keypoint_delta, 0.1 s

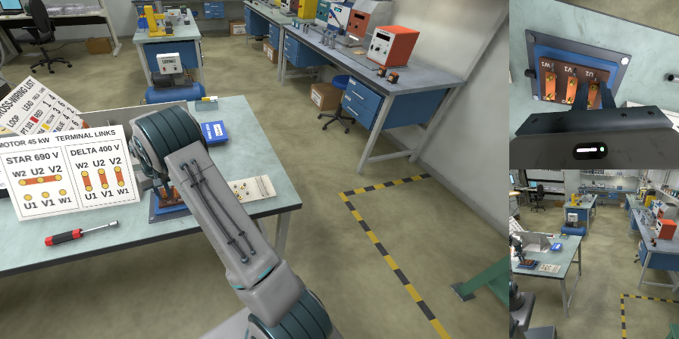R -334 652 566, 0 100 0, -83 0 -55, 21. Base. Camera 722, 0 68 73, 100 0 0

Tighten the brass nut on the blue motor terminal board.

R500500500502500508497500492 B500500500
